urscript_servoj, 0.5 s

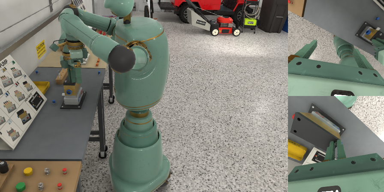R joints 122 -1 -105 97 -94 87 -150, 384 74 1008, 0 0 -100, -59 81 0, 9. L joints 141 65 -104 128 -103 122 -156, 350 271 1122, 0 0 -100, 5 -100 0, 110. Torso joints 296. Base. Camera 331 1276 1567, -24 -84 -49, -97 25 4
servoj([2.1220, -0.0196, -1.8278, 1.6922, -1.6359, 1.5165, -2.6111]) # right
rq_move(234) # right
servoj([2.4530, 1.1332, -1.8128, 2.2362, -1.8046, 2.1215, -2.7152]) # left
rq_move(0) # left
set_torso([0.296])
set_base([0.000, 0.000, 0.0000])

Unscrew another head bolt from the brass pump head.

servoj([2.1220, -0.0190, -1.8274, 1.6929, -1.6350, 1.5185, -2.5695]) # right
rq_move(200) # right
set_base([0.000, 0.000, -0.0003])
